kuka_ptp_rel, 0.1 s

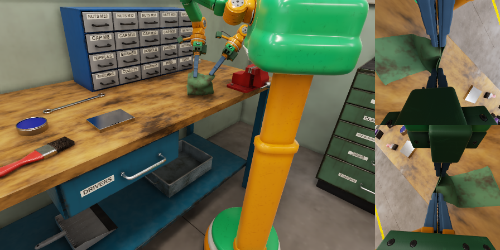R joints 68 -13 -91 77 -88 53 8, 204 228 998, -34 59 -74, 87 -11 -48, 2. L joints -46 125 11 113 115 -68 -64, 210 302 985, -44 5 -90, -90 4 44, 3. Torso joints 900. Camera -830 361 1293, 88 -3 -48, -1 -100 4

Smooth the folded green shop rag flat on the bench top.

R: PTP_REL {A1 0.35, A2 -0.10, A3 -0.99, A4 2.08, A5 -1.94, A6 -0.82, A7 2.79}
R: GRIP(0.0)
L: PTP_REL {A1 3.64, A2 -1.83, A3 -3.06, A4 3.08, A5 -2.59, A6 0.69, A7 1.35}
L: GRIP(0.1)
